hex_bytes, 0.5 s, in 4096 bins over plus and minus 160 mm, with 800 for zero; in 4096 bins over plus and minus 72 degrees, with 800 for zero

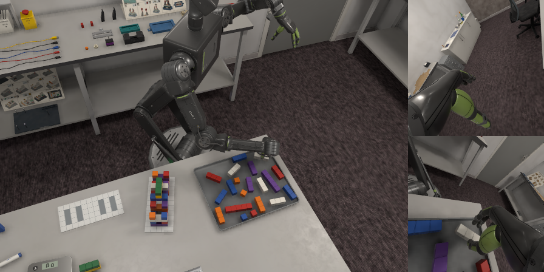R 378 1415 942, 0 100 0, 24 0 97, 37, tips 15 21 124, 24 73 125, 6 73 125, -10 41 66, -22 39 60. L 474 1103 1420, 0 100 0, -91 0 42, 96, tips 15 12 123, 21 -106 124, 4 -106 125, -13 -107 122, -28 -104 102. Base. Camera 1469, 5 81 59, 100 -6 0

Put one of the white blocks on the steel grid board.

8058069708017FF8109D6800800800800800800800800800800800800800800800800800800800800800000800800800800800800800800800800800800800800800800800800
